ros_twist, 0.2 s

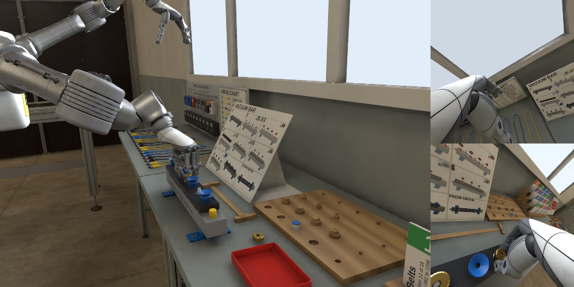R 497 -417 95, 0 0 -100, 48 -88 0, 12, tips 15 32 134, 16 72 136, 7 47 79, -11 43 70. L 674 -30 506, 0 0 -100, -100 0 0, 104, tips 9 10 133, 25 -112 135, 6 -113 135, -11 -113 131. Camera 85 -1242 415, 51 82 -24, 84 -54 -5

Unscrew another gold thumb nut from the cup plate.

right_twist: {linear: {x: 0.000, y: 0.000, z: 0.000}, angular: {x: 0.00, y: 0.00, z: 0.26}}
right_gripper: {position: 0.000}
right_thumb: {thumb_x: 0.005, thumb_y: 0.015, thumb_z: -0.007}
right_index: {index_x: 0.004, index_y: -0.010, index_z: -0.003}
right_middle: {middle_x: 0.000, middle_y: 0.000, middle_z: 0.000}
right_ring: {ring_x: 0.000, ring_y: 0.000, ring_z: -0.006}
left_twist: {linear: {x: 0.000, y: -0.002, z: 0.000}, angular: {x: 0.00, y: 0.00, z: 0.00}}
left_gripper: {position: 0.104}
left_thumb: {thumb_x: 0.000, thumb_y: 0.000, thumb_z: 0.000}
left_index: {index_x: 0.000, index_y: 0.000, index_z: 0.000}
left_middle: {middle_x: 0.000, middle_y: 0.000, middle_z: 0.000}
left_ring: {ring_x: 0.000, ring_y: 0.000, ring_z: 0.000}
